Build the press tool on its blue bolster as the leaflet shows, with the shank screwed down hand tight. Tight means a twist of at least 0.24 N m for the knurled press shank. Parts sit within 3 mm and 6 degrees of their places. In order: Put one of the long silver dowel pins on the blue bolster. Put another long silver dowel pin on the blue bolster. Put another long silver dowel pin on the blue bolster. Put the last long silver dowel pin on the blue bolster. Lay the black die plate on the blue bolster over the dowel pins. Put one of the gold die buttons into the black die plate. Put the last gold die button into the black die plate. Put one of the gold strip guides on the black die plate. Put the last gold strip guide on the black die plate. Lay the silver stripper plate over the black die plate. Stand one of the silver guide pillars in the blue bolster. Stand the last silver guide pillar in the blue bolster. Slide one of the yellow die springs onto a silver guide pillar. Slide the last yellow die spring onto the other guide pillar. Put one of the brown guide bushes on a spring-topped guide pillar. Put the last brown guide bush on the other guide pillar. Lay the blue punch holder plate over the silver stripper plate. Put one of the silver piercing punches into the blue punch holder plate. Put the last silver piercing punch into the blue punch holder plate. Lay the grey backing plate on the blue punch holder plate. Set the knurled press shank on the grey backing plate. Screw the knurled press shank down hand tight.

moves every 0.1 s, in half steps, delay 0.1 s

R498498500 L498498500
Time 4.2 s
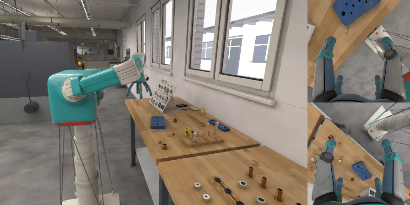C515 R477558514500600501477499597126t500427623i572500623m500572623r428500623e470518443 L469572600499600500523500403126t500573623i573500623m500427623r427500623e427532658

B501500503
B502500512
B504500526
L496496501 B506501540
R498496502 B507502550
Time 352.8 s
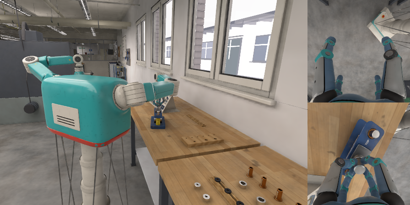C515 R508593580497600498410498543017t500487622i515500622m500518622r485500621e525546510 L360563585500600500587500451126t500573623i573500623m500427623r427500623e295519556

R498498502498588498500i458503459m500458458r540503462
R500498502500560498500t500528479i458503458m500458457r540503462
Ri458503459r540503462
R500498502500506500500i458503458r540503462
Ri458503458r540503462
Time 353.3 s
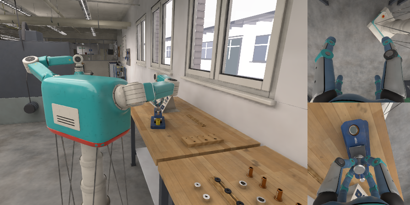C515 R508593580497600498443500582017t500486622i515500622m500517621r484500621e525546510 L360563585500600500587500451126t500573623i573500623m500427623r427500623e295519556

Ri458503458m500458458r540503462
R500496500i458503458r540503462
Ri458503458r540503462
Ri458503458r540503462
Ri458503458r540503462
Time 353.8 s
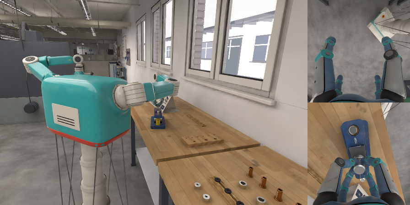C515 R508593580497600498443500582017t500486622i515500622m500517622r484500621e525546510 L360563585500600500587500451126t500573623i573500623m500427623r427500623e295519556

Ri458503458r540503462
Ri458503458r540503462
Ri458503458r540503462
Ri458503458r540503462
Ri458503458r540503462
R498498500t500515491i474502483m500473483r525502484
Rt500499500i499500500m500499500r501500500
Rt500499500i501500500m500501500r499500500
R500498498t500498500i502500500m500502500r498500500
Rt500498499i503500499m500503499r498500499
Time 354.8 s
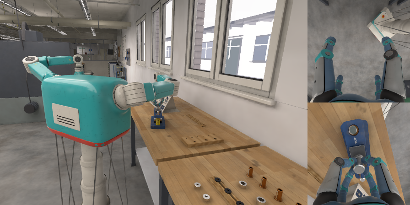C515 R508592580497600498443500582023t500483623i518500623m500520622r482500622e525546510 L360563585500600500587500451126t500573623i573500623m500427623r427500623e295519556

Rt500492499i508500499m500507500r493500500
Rt500492501i508500500m500508501r491500501
Rm500505501r494500501
Rt500497501i503500501m500501501r498500501
hold
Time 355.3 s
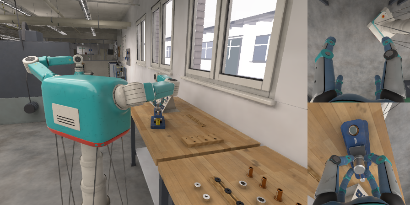C515 R508593580497600498443500582038t500475623i526500623m500527623r474500623e525546510 L360563585500600500587500451126t500573623i573500623m500427623r427500623e295519556

R500498500500476500500
R500498502502432502500
R500498502502402502500
R500498500502392502500
R498498500503392505500
